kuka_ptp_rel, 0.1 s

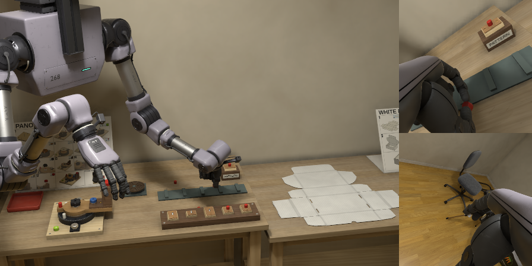R joints 19 16 123 -164 104 -171, 488 -203 1242, 0 0 -100, 100 0 0, 96, tips 15 -12 123, 26 105 124, 5 106 125, -16 106 122, -40 102 103. L joints 6 11 68 -10 -105 145, 316 439 907, 0 0 -100, 86 -52 0, 2, tips 15 -34 108, 22 -56 109, 5 -45 64, -12 -42 57, -28 -39 52. Torso joints 783. Base. Camera 1451 -933 1879, -61 69 -38, 76 65 -2

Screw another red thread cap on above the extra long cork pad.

L: PTP_REL {A1 1.82, A2 -2.15, A3 -1.92, A4 -1.82, A5 -0.05, A6 0.77}
L: GRIP(0.0)
